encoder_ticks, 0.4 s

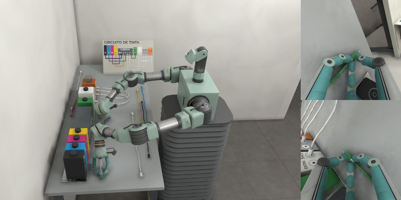R joints 87 5 -114 58 121 -125 9, 591 -190 15, -1 -64 -77, 2 77 -64, 14, tips 0 -19 147, 12 5 146, -12 5 145. L joints 86 22 -111 65 111 -122 2, 592 329 12, -4 64 -76, -5 76 64, 10, tips 0 20 147, 9 -1 144, -9 -1 144. Torso joints 346. Base. Camera 475 1329 1181, -11 -82 -56, -99 10 4
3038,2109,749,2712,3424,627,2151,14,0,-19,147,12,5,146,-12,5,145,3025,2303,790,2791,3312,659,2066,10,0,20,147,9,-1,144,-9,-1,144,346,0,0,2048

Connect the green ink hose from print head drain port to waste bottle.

3034,2111,748,2714,3420,631,2151,0,0,-20,147,1,2,141,0,0,139,3024,2305,790,2793,3311,660,2067,0,0,20,146,2,-1,141,-2,-2,141,346,0,0,2048
